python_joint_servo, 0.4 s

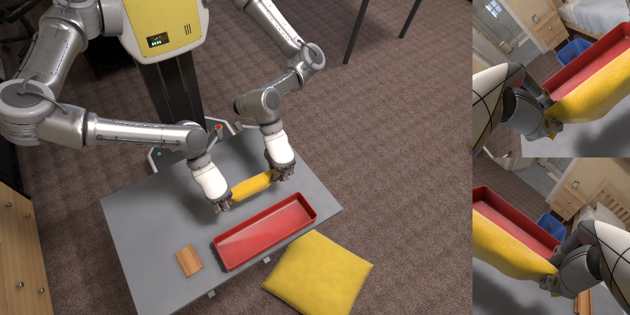R joints 88 47 -96 102 -134 59 -89, 651 -92 105, 9 1 -100, 99 5 9, 0, tips 17 39 135, 25 54 136, 7 54 137, -11 52 131. L joints 43 33 -53 113 17 -87 66, 650 89 103, 9 0 -100, -99 5 -9, 0, tips 17 -39 135, 27 -53 136, 7 -55 137, -11 -52 131. Torso joints 709. Base. Camera 990 -198 891, -49 23 -84, 48 88 -4
right.servo_j([1.537, 0.813, -1.670, 1.776, -2.347, 1.031, -1.559])
right.gripper.move(0.000)
right.move_thumb(0.017, 0.039, 0.135)
right.move_index(0.025, 0.054, 0.136)
right.move_middle(0.007, 0.054, 0.137)
right.move_ring(-0.011, 0.052, 0.131)
left.servo_j([0.753, 0.575, -0.927, 1.971, 0.295, -1.525, 1.147])
left.gripper.move(0.000)
left.move_thumb(0.017, -0.039, 0.135)
left.move_index(0.027, -0.053, 0.136)
left.move_middle(0.007, -0.055, 0.137)
left.move_ring(-0.011, -0.052, 0.131)
torso.move(0.709)
base.move(0.000, 0.000, 0.000)

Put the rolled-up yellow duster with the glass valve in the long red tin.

right.servo_j([1.545, 0.818, -1.669, 1.773, -2.333, 1.028, -1.571])
right.move_thumb(0.019, 0.063, 0.126)
right.move_index(0.022, 0.041, 0.130)
right.move_middle(0.006, 0.045, 0.132)
right.move_ring(-0.011, 0.051, 0.131)
left.servo_j([0.760, 0.575, -0.921, 1.971, 0.304, -1.532, 1.142])
left.move_thumb(0.019, -0.063, 0.126)
left.move_index(0.022, -0.040, 0.130)
left.move_middle(0.006, -0.048, 0.133)
